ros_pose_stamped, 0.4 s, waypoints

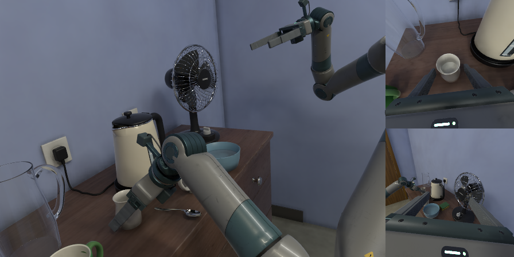R 518 -178 369, 67 70 -26, 71 -70 -6, 128. L 668 461 33, 70 6 -71, 8 -100 -1, 90. Camera 194 857 428, 51 -80 -32, -85 -51 -11
right_pose: {position: {x: 0.5177, y: -0.1777, z: 0.3694}, orientation: {x: -0.740, y: -0.287, z: -0.552, w: 0.256}}
right_gripper: {position: 0.1280}
left_pose: {position: {x: 0.6676, y: 0.4607, z: 0.0328}, orientation: {x: -0.924, y: -0.038, z: -0.381, w: 0.019}}
left_gripper: {position: 0.0902}

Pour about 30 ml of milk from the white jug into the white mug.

right_pose: {position: {x: 0.5177, y: -0.1776, z: 0.3693}, orientation: {x: -0.739, y: -0.287, z: -0.552, w: 0.256}}
left_pose: {position: {x: 0.6671, y: 0.4605, z: 0.0326}, orientation: {x: -0.923, y: -0.039, z: -0.382, w: 0.018}}
left_gripper: {position: 0.0420}
